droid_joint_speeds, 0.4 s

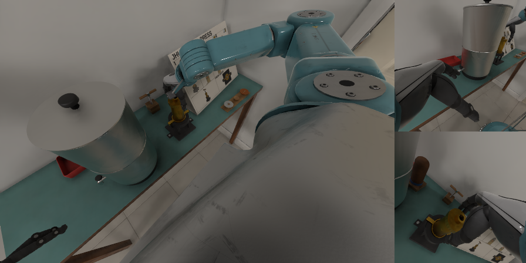R joints 84 74 -84 138 45 -77 76, 437 -290 187, -1 -1 -100, 99 -14 0, 73, tips 15 3 124, 22 91 126, 4 90 125. L joints -25 57 15 137 86 -50 16, 313 204 152, -22 -63 -75, -94 33 0, 96, tips 15 12 123, 21 -106 124, 4 -106 125. Torso joints 269. Base. Camera 128 -53 570, 35 -40 -85, -76 -65 0

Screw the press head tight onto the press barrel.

[0.00, 0.27, 0.04, -0.46, 1.32, 1.06, -2.58, 0.24, 0.000, 0.000, 0.000, 0.000, 0.000, 0.000, 0.000, 0.000, 0.000, 0.00, 0.00, 0.00, 0.00, 0.00, 0.00, 0.00, 0.00, 0.000, 0.000, 0.000, 0.000, 0.000, 0.000, 0.000, 0.000, 0.000, 0.000, 0.000, 0.000, 0.000]
